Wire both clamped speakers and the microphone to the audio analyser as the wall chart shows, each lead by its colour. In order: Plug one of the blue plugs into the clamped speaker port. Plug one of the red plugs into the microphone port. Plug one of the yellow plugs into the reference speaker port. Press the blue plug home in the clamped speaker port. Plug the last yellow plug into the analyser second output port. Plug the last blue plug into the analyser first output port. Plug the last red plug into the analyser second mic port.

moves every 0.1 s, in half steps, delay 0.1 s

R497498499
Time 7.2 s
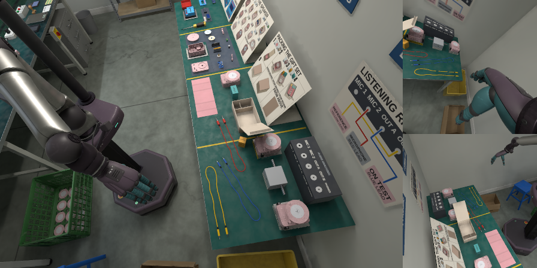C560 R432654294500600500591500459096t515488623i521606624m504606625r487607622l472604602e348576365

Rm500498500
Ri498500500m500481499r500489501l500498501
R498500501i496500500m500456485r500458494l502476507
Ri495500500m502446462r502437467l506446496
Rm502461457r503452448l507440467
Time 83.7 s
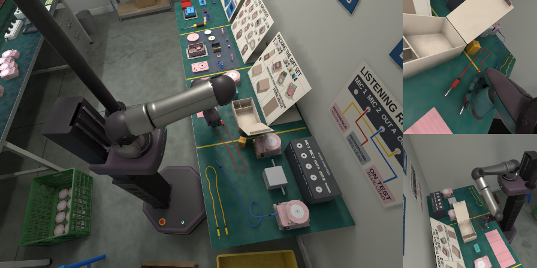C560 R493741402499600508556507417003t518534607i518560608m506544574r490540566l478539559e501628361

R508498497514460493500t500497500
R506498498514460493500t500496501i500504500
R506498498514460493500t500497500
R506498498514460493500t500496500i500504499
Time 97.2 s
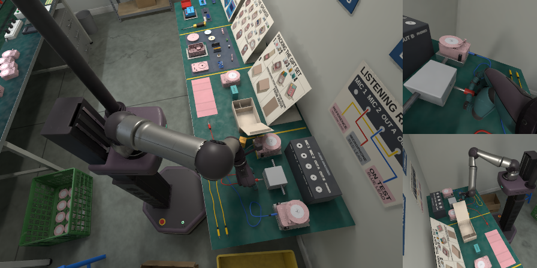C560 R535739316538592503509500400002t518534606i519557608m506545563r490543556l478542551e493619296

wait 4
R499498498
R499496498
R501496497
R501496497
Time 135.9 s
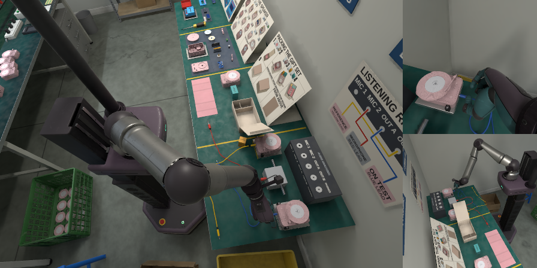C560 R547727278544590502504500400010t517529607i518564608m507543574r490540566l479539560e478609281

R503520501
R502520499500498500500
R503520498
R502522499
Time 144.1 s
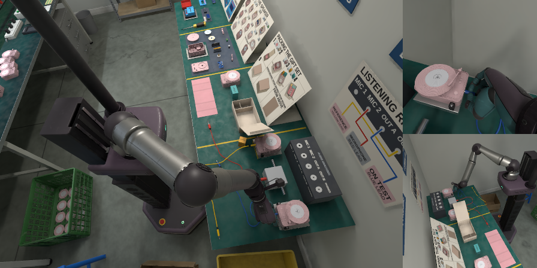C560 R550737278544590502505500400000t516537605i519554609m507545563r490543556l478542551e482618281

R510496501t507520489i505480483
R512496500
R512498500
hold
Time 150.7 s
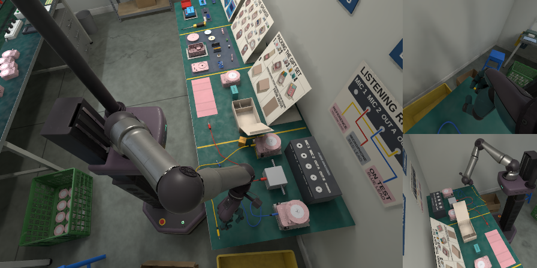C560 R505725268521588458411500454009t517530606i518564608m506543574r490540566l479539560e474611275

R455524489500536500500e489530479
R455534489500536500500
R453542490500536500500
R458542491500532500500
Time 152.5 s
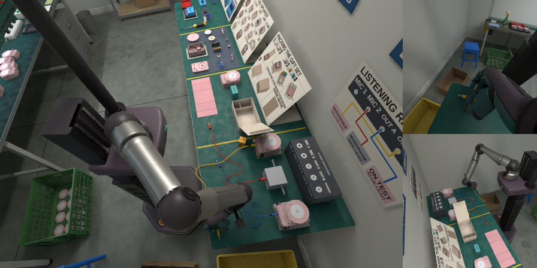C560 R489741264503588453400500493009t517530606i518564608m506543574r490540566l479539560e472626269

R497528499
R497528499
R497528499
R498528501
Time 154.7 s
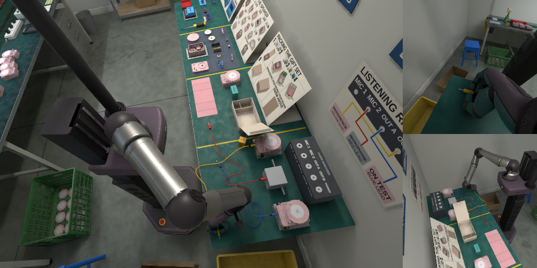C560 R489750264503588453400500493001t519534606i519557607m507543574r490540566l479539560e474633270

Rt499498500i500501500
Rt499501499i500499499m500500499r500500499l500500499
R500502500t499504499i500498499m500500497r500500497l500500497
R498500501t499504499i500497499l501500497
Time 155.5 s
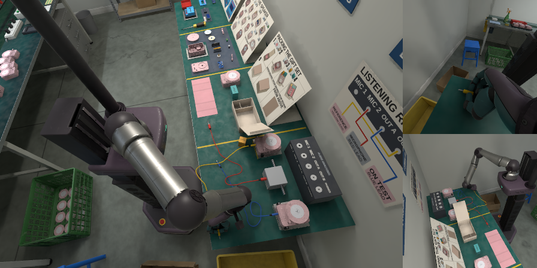C560 R489750264503588453400500493000t519535605i519554607m507543569r490540561l479540555e474633270

Ri500495498m500500497r500501497l500500498
hold
Rm500500497r500501498l500500498
hold
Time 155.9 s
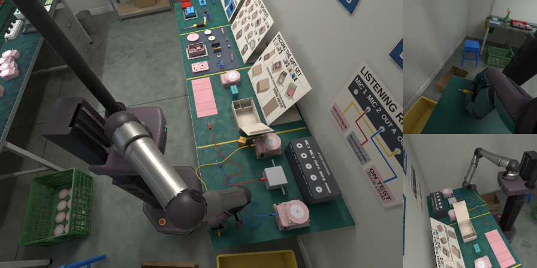C560 R489750263503588453400500493000t518536606i519554607m507543565r491541558l479540552e474633270

Rt500505498i501496498m500501498r499501499l500501499
hold
R498496501
R498490501m500501499r500501499l500501499
R498484501t500504498
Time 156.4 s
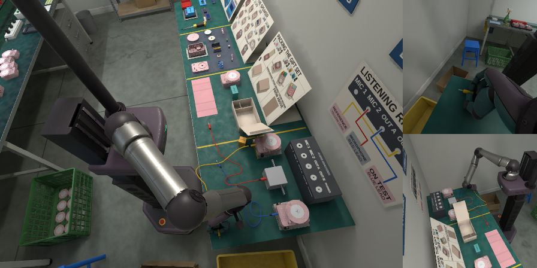C560 R489750263503588453400500493000t518536606i519554607m507545564r490542557l479541552e474633270

R498480501t500502499i500498499l500501500
R498478501m500499502r500500502l500500502e490486492
R498476501m500499503l501499503
R497476499m500499504r500499503
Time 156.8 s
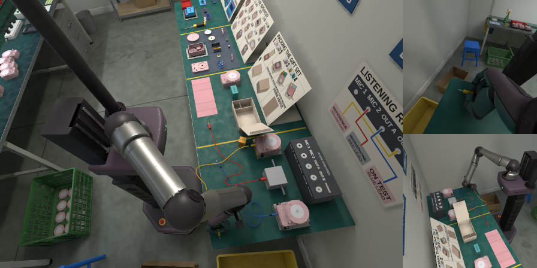C560 R489747263503588453400500493000t518536606i519554607m507545564r490542557l478542552e473630269

R497476499
R497476499
R498478501
R497486502
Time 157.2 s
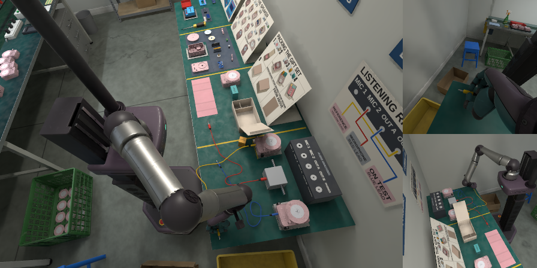C560 R489743263503588453400500493000t518536606i519554607m507544567r490541560l479541554e472627269

hold
hold
R498498501
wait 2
R499492506500496500500t500503499
R500482512500492500500i501497499m500500499r500501499
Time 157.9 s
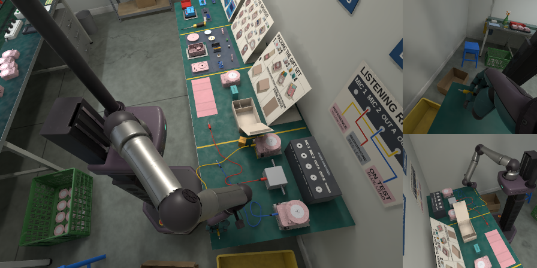C560 R489741263503588453400500493000t518536606i519554607m507544567r490541560l479541554e471626269

R502472518500484500500i501496498l500500499
R504464521500480500500t500504498m500501498r500501498
R506456524502472499500
R510450527502468499500
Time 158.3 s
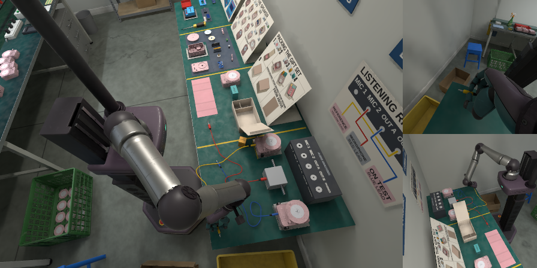C560 R490738266507588454401500485000t518536606i519554608m507544566r490542559l479541553e472622270

R513450527500466500500
R516454525500464500500
R519460521500464500500
R518462517500464500500
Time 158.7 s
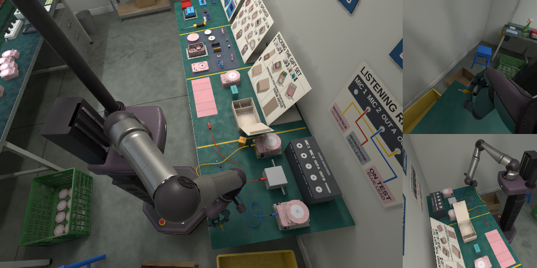C560 R493729270516589456406500466000t518536606i519554608m507545565r490542558l479541553e472613273

R518464517498464501500e495468515
R520466516498464501500
R523470516500464500500
R524470515500464500500
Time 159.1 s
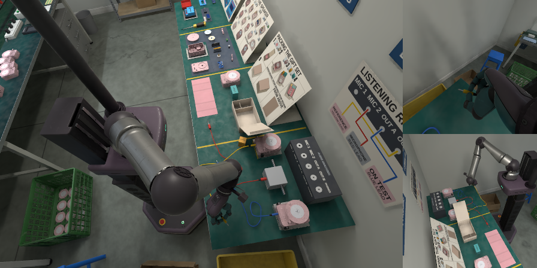C560 R497723273525589461416500446000t518536606i519554608m507545565r490542558l479541553e472607276

R524472515500464500500
R526474514500464500500
R526474514500464500500
R528474513500464500500
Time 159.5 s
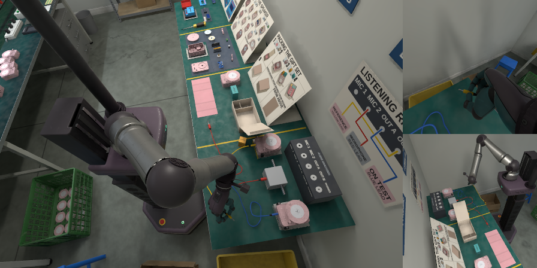C560 R502718276533589467430500429000t518536606i519554608m507545565r490542558l479541553e471601278

R529474515498464501500
R530476514498464501500
R532478515496464505500
R535478513494466506500
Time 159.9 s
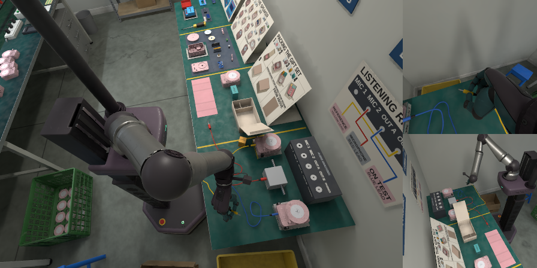C560 R507714279538589475447499415000t518536606i519554608m507545565r490542558l479541553e470596281

R536480515493466507500e504486514
R538480514493466507500
R538480514493466507500
R538480514493466507500t501504499l500501499
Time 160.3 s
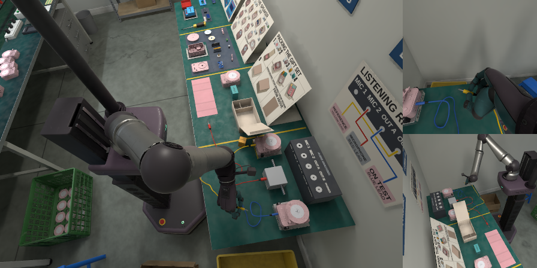C560 R514711281539590480466494406000t518536606i519554608m507545565r490542558l479541553e471593284

R539480515493464507500
R539480515493464507500
R538480514493466507500
R538482514493466507500
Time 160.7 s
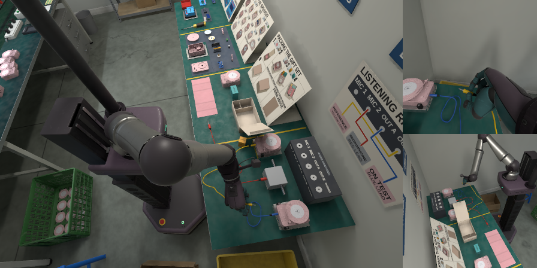C560 R521707284539591484487488402000t519536606i519554608m507545565r490542558l478542552e471590287

R539482513493466507500
R540482514491466508500e497490507
R540484514488470510500
R540484514483472511500
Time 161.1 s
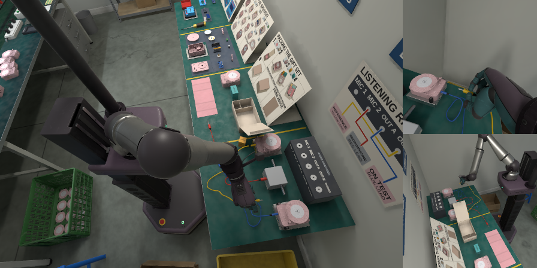C560 R528705286537592488508484402000t519536606i519554608m507545565r490542558l478542552e471588289

R540486514480476513500
R541484516478476514500
R541484516477478515500
R540486514477478515500
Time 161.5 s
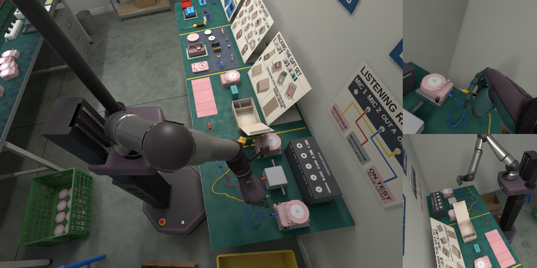C560 R535702288532593483525475407000t519536606i519554608m507545565r490542558l478542552e474587293

R539488515477478515500
R539488515477476515500
R539488515475476514500
R540488514475478514500
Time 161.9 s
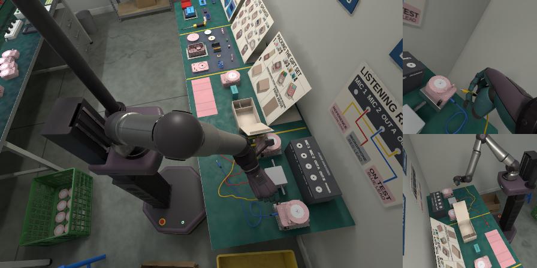C560 R543700291526593474541465415000t519536606i519554608m507545565r490542558l478542552e478588298

R541488516475478514500
R540490514477478515500
R539490513477478515500
R539488513477478515500
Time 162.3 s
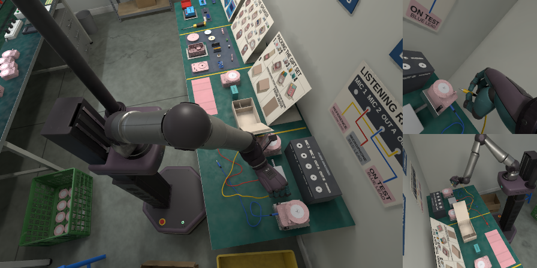C560 R551698293521590463557458429000t519536606i519554608m507545565r490542558l478542552e482589305

R539488513475476514500
R538488514475478514500e515510516
R534492511480480513500
R529492507483482511500
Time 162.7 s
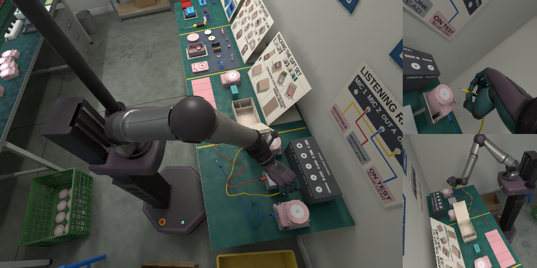C560 R558696295518586452569454444000t519536606i519554608m507545565r490542558l478542552e485590308

R520494506487486509500
R515494505490490507500
hold
hold
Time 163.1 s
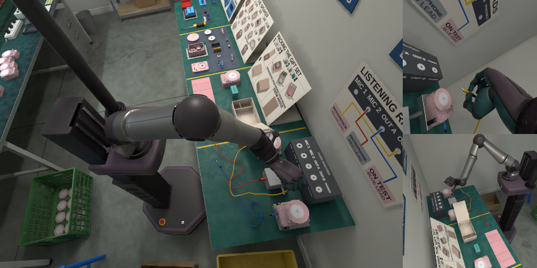C560 R562695296518583447576454454000t519536607i519554608m507545565r490542558l478542552e486591310

hold
hold
hold
hold
Rt500505497i500495497
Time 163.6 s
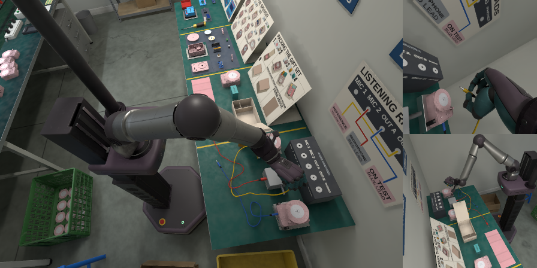C560 R562695296518583447576455454000t519536607i519554608m507545565r490542558l478542552e486591310

Rt501507496i501494496m500500499r500500499
Rm500500498
Ri501493496l500500499
Rr500501499
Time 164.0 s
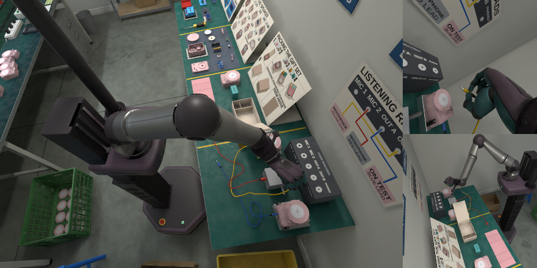C560 R562695296518583447576455454000t519536607i519554607m507545564r490542557l478542552e486591310

hold
hold
hold
hold
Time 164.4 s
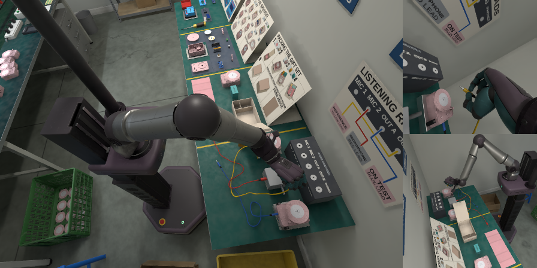C560 R562695296518583447576455454000t520536606i519554608m507545563r490543556l478542551e486591310

hold
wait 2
R498498501498498501500
R501498502497498502500t500509496i502491495
R504500502493496504500t500509495
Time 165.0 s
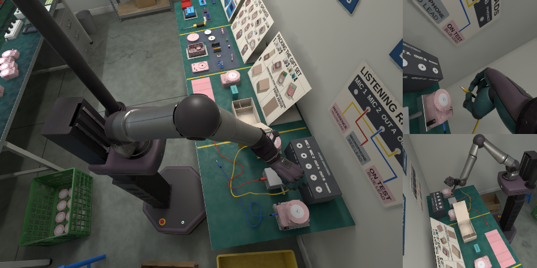C560 R562695296518583447576455454000t520536606i519554608m507545563r490543556l478542551e486591310

R509500503492494505500
R514500507489492509500i501491494
R518500510484490513500
R521500510481488515500
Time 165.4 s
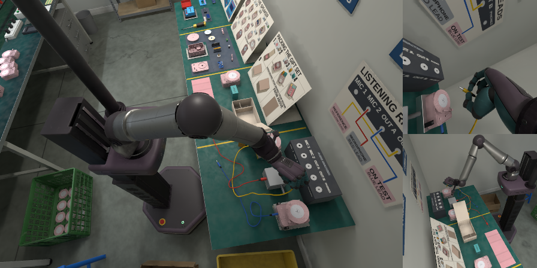C560 R564695296517581444579455459000t520537606i521554608m507545563r490543556l478542551e487592311

R524500511479486516500
R525500510479484516500
R525500512479484516500
R525500512478484517500
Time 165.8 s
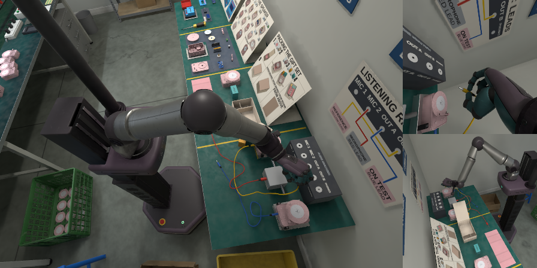C560 R568695298514575436586459471000t520537606i522554608m507545563r490543556l478542551e490594315

R525498512479486516500t500509496i499490493
R524500511480486518500
R523500509480486518500
R523500509478484517500
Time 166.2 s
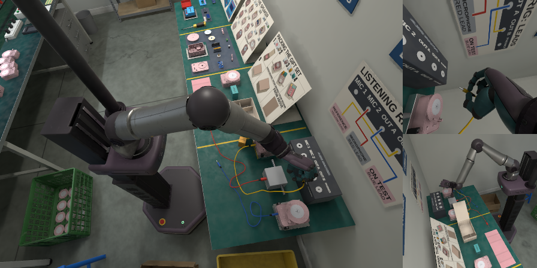C560 R573695300512567427593467485000t519536607i521554608m507545563r490543556l478542551e493596320

R523500509479484516500
R522500512479484516500
R521500510479486516500
R521502510479486516500
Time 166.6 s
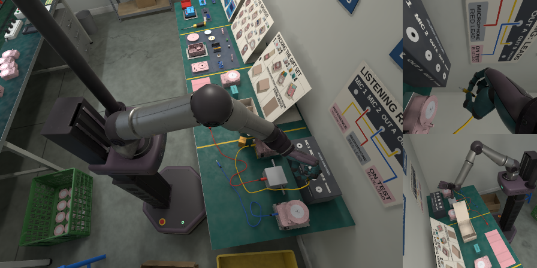C560 R577695301512560421597475496000t519536607i521554608m507545563r490543556l478542551e494598323

R521502510479486516500
R522504512480484518500
R522504515479484519500
R523506513478484517500
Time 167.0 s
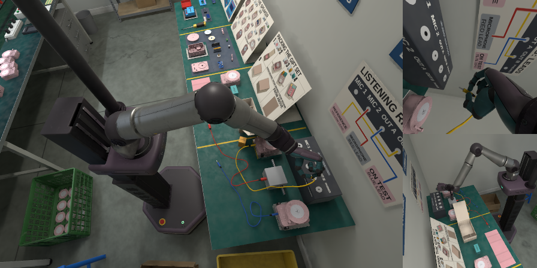C560 R582696303514551415599485507000t519536607i521554608m507545563r490543556l478542551e496600326

R520506513479486516500
R520506513479486516500
R519508511479486516500
R520508513479484516500
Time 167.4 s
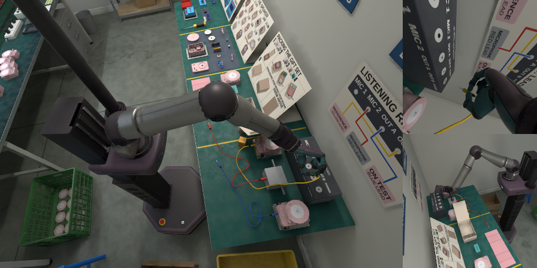C560 R586697305517541410599497517000t519536607i521554608m507545563r490543556l478542551e498603330

R520510513480484518500
R519510511480486518500
R518510510481488515500e510522508
R514508510484488513500
